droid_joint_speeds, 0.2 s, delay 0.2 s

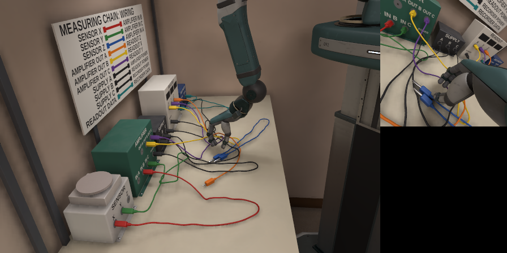R joints 51 76 121 -54 16, 326 -295 47, 15 8 -99, 43 -90 0, 23, tips 15 28 124, 24 66 125, 7 66 125. Torso joints 849. Base. Camera 751 503 567, -34 -83 -44, -91 41 -9

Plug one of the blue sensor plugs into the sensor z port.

[-0.23, 0.05, -0.16, 0.12, 0.00, 0.94, 0.002, 0.011, 0.000, -0.003, -0.015, -0.002, -0.003, -0.015, -0.005, 0.000, 0.000, 0.000, 0.00]
